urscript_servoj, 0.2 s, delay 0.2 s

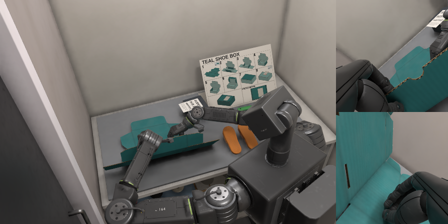R joints 60 16 -66 56 105 -48 -53, 611 25 31, 0 33 -94, 34 89 31, 3, tips 12 33 104, 17 48 105, 4 48 106, -10 49 102, -23 50 92. L joints 80 62 -74 121 58 -64 45, 531 193 209, 16 -5 -99, -94 30 -17, 0, tips 12 -24 104, 17 -34 102, 4 -34 103, -10 -38 102, -24 -40 92. Torso joints 727. Base. Camera -301 579 1203, 64 -38 -67, -57 -81 -9
servoj([1.0440, 0.2780, -1.1458, 0.9697, 1.8262, -0.8420, -0.9334]) # right
rq_move(247) # right
set_thumb([0.012, 0.033, 0.104]) # right
set_index([0.017, 0.048, 0.105]) # right
set_middle([0.004, 0.048, 0.106]) # right
set_ring([-0.010, 0.049, 0.102]) # right
set_little([-0.023, 0.050, 0.092]) # right
servoj([1.3877, 1.0898, -1.2846, 2.1097, 1.0097, -1.1089, 0.7938]) # left
rq_move(255) # left
set_thumb([0.012, -0.024, 0.104]) # left
set_index([0.017, -0.034, 0.102]) # left
set_middle([0.004, -0.034, 0.103]) # left
set_ring([-0.010, -0.038, 0.102]) # left
set_little([-0.024, -0.040, 0.092]) # left
set_torso([0.727])
set_base([0.000, 0.000, 0.0000])

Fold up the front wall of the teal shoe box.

servoj([1.0366, 0.2734, -1.1444, 0.9575, 1.8287, -0.8420, -0.9480]) # right
rq_move(200) # right
set_thumb([0.009, 0.018, 0.107]) # right
set_index([0.018, 0.047, 0.106]) # right
set_middle([0.004, 0.049, 0.105]) # right
set_little([-0.023, 0.051, 0.092]) # right
servoj([1.4469, 0.9350, -1.2805, 1.9012, 1.1035, -1.1875, 0.6947]) # left
set_thumb([0.017, -0.053, 0.092]) # left
set_index([0.015, -0.023, 0.096]) # left
set_middle([0.006, -0.021, 0.092]) # left
set_little([-0.023, -0.039, 0.091]) # left
set_base([0.000, 0.000, -0.0004])
